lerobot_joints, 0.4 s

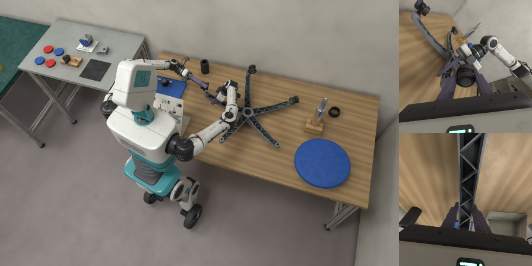R joints 74 18 -88 46 111 -67 104, 594 -63 94, -5 50 -86, -100 -10 0, 39. L joints 90 23 -125 60 16 53 131, 581 -14 230, 2 -94 -34, -44 -31 84, 49. Torso joints 365. Base. Camera -418 -763 1806, 38 33 -87, 53 -84 -9
{"right_j1.pos": 74.0, "right_j2.pos": 17.8, "right_j3.pos": -88.3, "right_j4.pos": 46.0, "right_j5.pos": 111.3, "right_j6.pos": -67.1, "right_j7.pos": 103.8, "right_grip.pos": 30, "left_j1.pos": 90.5, "left_j2.pos": 23.5, "left_j3.pos": -125.2, "left_j4.pos": 60.1, "left_j5.pos": 16.3, "left_j6.pos": 52.8, "left_j7.pos": 130.8, "left_grip.pos": 39, "t1.pos": 365.2, "forward.pos": 0.0, "left.pos": 0.0, "turn_left.pos": 0.0}

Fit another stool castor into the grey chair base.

{"right_j1.pos": 74.1, "right_j2.pos": 18.6, "right_j3.pos": -88.6, "right_j4.pos": 47.6, "right_j5.pos": 110.8, "right_j6.pos": -66.1, "right_j7.pos": 106.0, "right_grip.pos": 22, "left_j1.pos": 88.9, "left_j2.pos": 19.6, "left_j3.pos": -126.2, "left_j4.pos": 56.1, "left_j5.pos": 18.6, "left_j6.pos": 53.4, "left_j7.pos": 131.5, "left_grip.pos": 31, "t1.pos": 365.6, "forward.pos": 0.0, "left.pos": 0.0, "turn_left.pos": 0.0}
